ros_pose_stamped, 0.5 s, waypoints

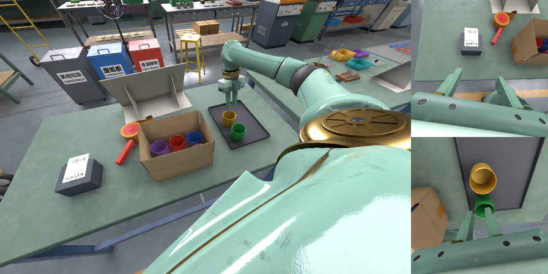R 434 -500 937, -26 7 -96, -24 -97 -1, 24. L 432 266 1085, 47 -33 -82, -57 -82 0, 70. Base. Head -42 52. Camera 125 -51 1358, 46 -41 -79, -67 -74 0
right_pose: {position: {x: 0.4338, y: -0.4997, z: 0.9373}, orientation: {x: -0.984, y: 0.120, z: 0.133, w: 0.020}}
right_gripper: {position: 0.0236}
left_pose: {position: {x: 0.4325, y: 0.2659, z: 1.0849}, orientation: {x: 0.910, y: -0.285, z: 0.286, w: 0.090}}
left_gripper: {position: 0.0699}
base: {forward: 0.0000, left: 0.0000, turn_left: 0.000}
head: {pan: -0.736, tilt: 0.906}

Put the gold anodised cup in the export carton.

right_pose: {position: {x: 0.4454, y: -0.5558, z: 0.8690}, orientation: {x: -0.986, y: 0.099, z: 0.131, w: 0.012}}
left_pose: {position: {x: 0.4326, y: 0.2659, z: 1.0848}, orientation: {x: 0.910, y: -0.285, z: 0.286, w: 0.090}}
head: {pan: -0.734, tilt: 0.906}
